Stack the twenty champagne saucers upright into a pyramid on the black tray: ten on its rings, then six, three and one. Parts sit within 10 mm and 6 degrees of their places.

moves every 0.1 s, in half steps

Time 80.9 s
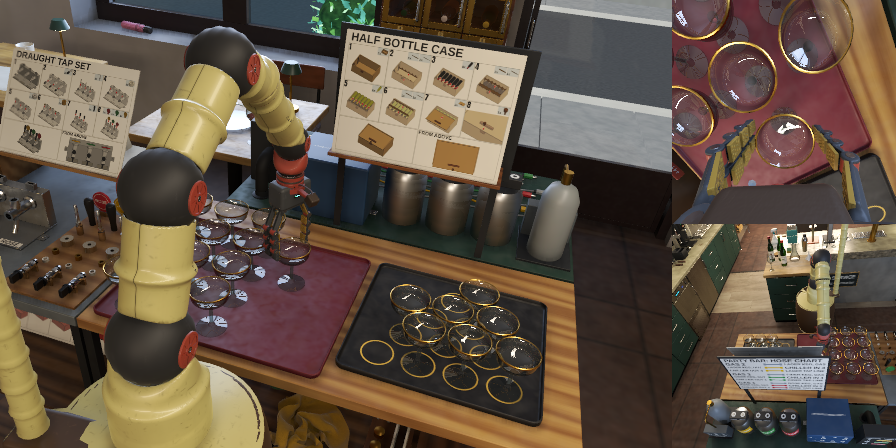C533 R485707544500600500571500570089e462570466

hold
hold
R515480495500506500500
R534462493500510500500
R554448493500514500500
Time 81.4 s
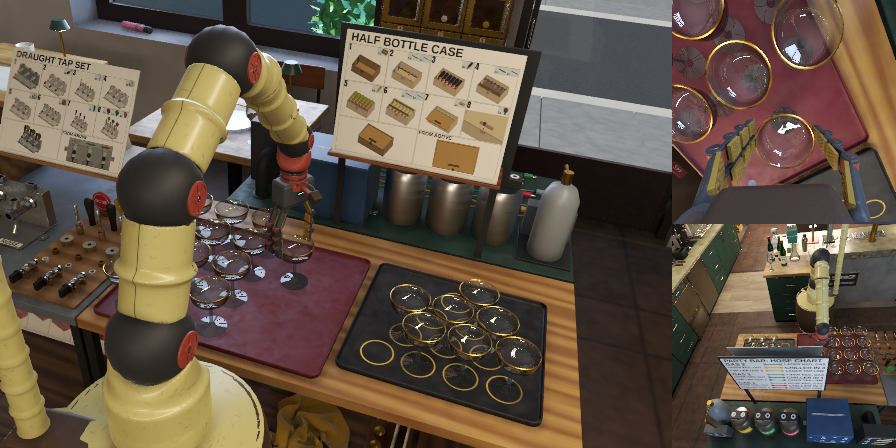C533 R488704543500600499574500568089e463569464

R568450489500516500500
R585460489500518500500
R594474487500520500500
R603486487500522500500
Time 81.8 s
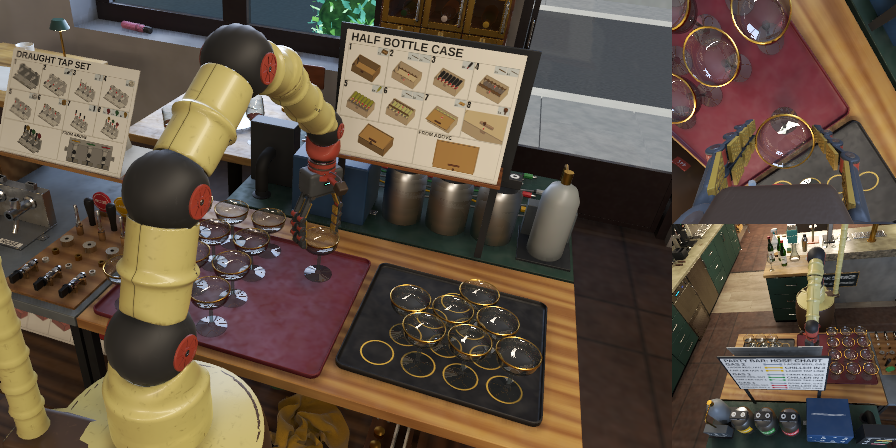C533 R505696541499600499582501557089e470568461

R609492487500522497500
R611496484500522497500
R611498481500522497500
R613502479500522497500
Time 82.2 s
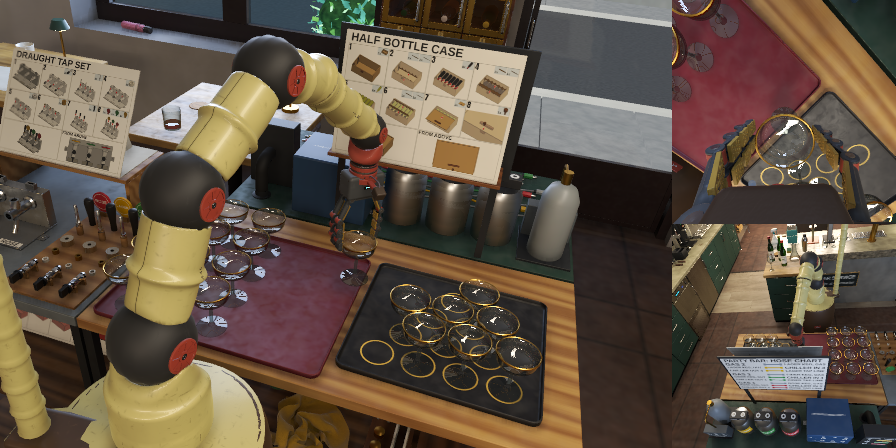C533 R528696539499600499590501543089e481572462

R611504478500522497500
R607506477501522499500
R604506474501522499500
R597508467500520497500
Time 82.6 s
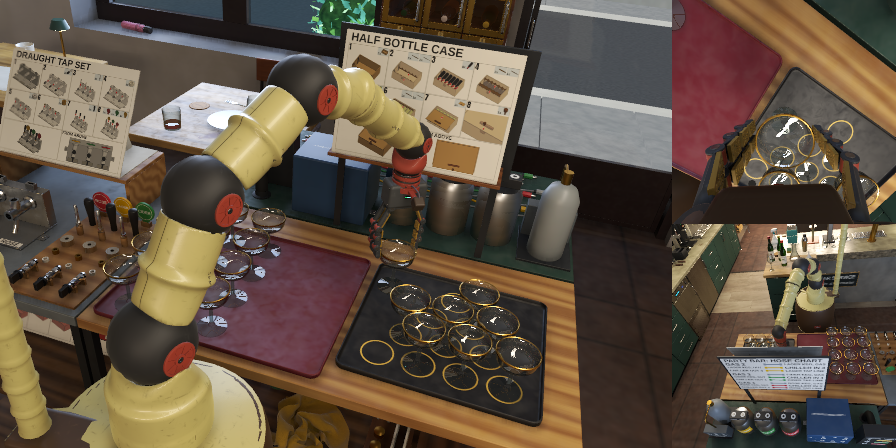C533 R552698534498600500596502528089e493578463

R588508465500520497500
R575508461500520497500
R565508457499518499500
R548506457499516499500
